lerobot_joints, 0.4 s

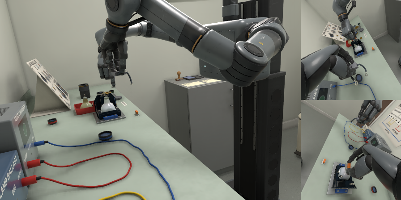R joints 88 85 -78 114 121 -53 -24, 547 -174 150, -2 1 -100, 42 91 0, 5, tips 16 32 123, 25 63 124, 6 45 63, -13 42 57. L joints 65 43 -26 97 92 -93 -19, 576 63 228, 0 0 -100, -18 98 0, 15, tips 17 -31 123, 25 -62 125, 6 -62 124, -14 -43 56. Torso joints 579. Base. Camera 784 790 322, -37 -89 -26, -91 41 -10
{"right_j1.pos": 88.1, "right_j2.pos": 85.3, "right_j3.pos": -78.1, "right_j4.pos": 113.6, "right_j5.pos": 120.8, "right_j6.pos": -53.2, "right_j7.pos": -23.9, "right_grip.pos": 5, "right_thumb_x.pos": 16.3, "right_thumb_y.pos": 32.4, "right_thumb_z.pos": 122.8, "right_index_x.pos": 25.0, "right_index_y.pos": 63.5, "right_index_z.pos": 124.3, "right_middle_x.pos": 5.6, "right_middle_y.pos": 44.9, "right_middle_z.pos": 63.2, "right_ring_x.pos": -13.5, "right_ring_y.pos": 42.0, "right_ring_z.pos": 56.7, "left_j1.pos": 65.0, "left_j2.pos": 42.9, "left_j3.pos": -26.4, "left_j4.pos": 97.2, "left_j5.pos": 92.4, "left_j6.pos": -92.6, "left_j7.pos": -18.8, "left_grip.pos": 15, "left_thumb_x.pos": 16.6, "left_thumb_y.pos": -30.9, "left_thumb_z.pos": 123.2, "left_index_x.pos": 24.8, "left_index_y.pos": -61.9, "left_index_z.pos": 124.7, "left_middle_x.pos": 5.6, "left_middle_y.pos": -62.2, "left_middle_z.pos": 124.4, "left_ring_x.pos": -13.6, "left_ring_y.pos": -42.9, "left_ring_z.pos": 56.1, "t1.pos": 579.3, "forward.pos": 0.0, "left.pos": 0.0, "turn_left.pos": 0.0}

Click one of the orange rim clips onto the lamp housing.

{"right_j1.pos": 86.4, "right_j2.pos": 72.6, "right_j3.pos": -79.2, "right_j4.pos": 95.1, "right_j5.pos": 121.0, "right_j6.pos": -54.8, "right_j7.pos": -29.9, "right_grip.pos": 0, "right_thumb_x.pos": 21.1, "right_thumb_y.pos": 53.1, "right_thumb_z.pos": 115.4, "right_index_x.pos": 23.0, "right_index_y.pos": 41.6, "right_index_z.pos": 115.3, "right_middle_x.pos": 5.6, "right_middle_y.pos": 45.0, "right_middle_z.pos": 63.2, "right_ring_x.pos": -13.4, "right_ring_y.pos": 42.1, "right_ring_z.pos": 56.7, "left_j1.pos": 65.1, "left_j2.pos": 42.9, "left_j3.pos": -26.4, "left_j4.pos": 97.3, "left_j5.pos": 92.4, "left_j6.pos": -92.7, "left_j7.pos": -18.6, "left_grip.pos": 1, "left_thumb_x.pos": 19.3, "left_thumb_y.pos": -50.3, "left_thumb_z.pos": 117.0, "left_index_x.pos": 24.8, "left_index_y.pos": -50.9, "left_index_z.pos": 120.7, "left_middle_x.pos": 4.6, "left_middle_y.pos": -54.7, "left_middle_z.pos": 121.4, "left_ring_x.pos": -13.5, "left_ring_y.pos": -43.0, "left_ring_z.pos": 56.5, "t1.pos": 578.9, "forward.pos": -0.2, "left.pos": 0.0, "turn_left.pos": 0.0}
